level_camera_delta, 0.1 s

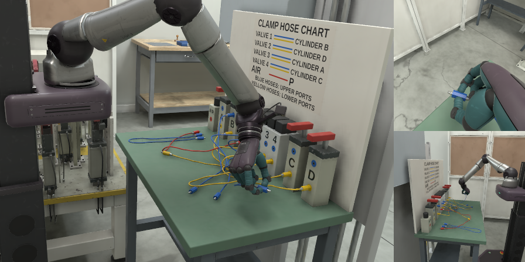R 196 441 833, 47 85 -23, -62 14 -77, 1, tips 18 35 106, 18 58 108, 7 45 63, -10 43 56, -22 42 51. Base. Camera 1393, 2 33 94, 100 -7 0

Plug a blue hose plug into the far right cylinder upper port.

R530488521504454498499t502518489i504481486m500500500r500500500l500500500 B500500500
